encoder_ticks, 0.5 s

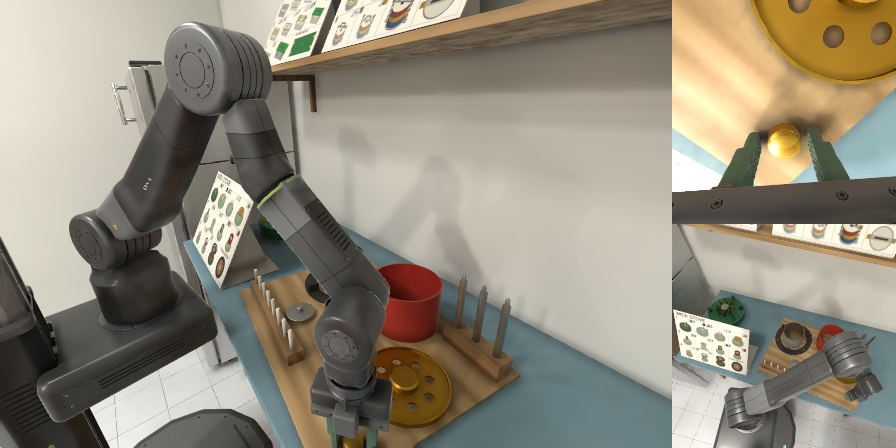R joints 67 57 83 0 40 -97, 208 -513 24, 0 0 -100, 50 -86 0, 46. Torso joints 500. Base. Camera -14 -732 520, 63 67 -39, 72 -70 -4
2809,2698,2987,2050,2508,942,46,500,0,0,2048

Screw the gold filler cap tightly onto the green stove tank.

2808,2698,2989,2044,2503,949,19,500,0,0,2048
